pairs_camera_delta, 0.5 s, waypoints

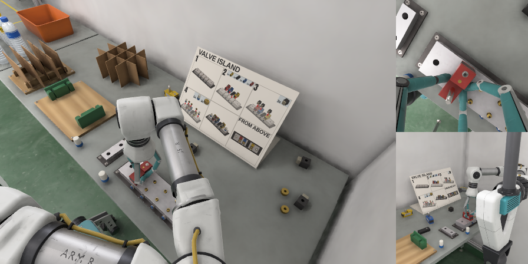R -176 139 723, -12 60 79, 81 52 -28, 18, tips 0 -30 198, 0 7 196, -7 7 196. Base. Camera 696, 2 -66 -75

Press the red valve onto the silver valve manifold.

position x=+0 y=+6 z=+6 rotation rx=-2.0 ry=+1.5 rz=-1.5 grip=+7 thumb thumb_x=+0 thumb_y=+36 thumb_z=-11 index index_x=-26 index_y=-22 index_z=-18 middle middle_x=+26 middle_y=-18 middle_z=-15 | base forward=+0 left=+0 turn_left=+0.0
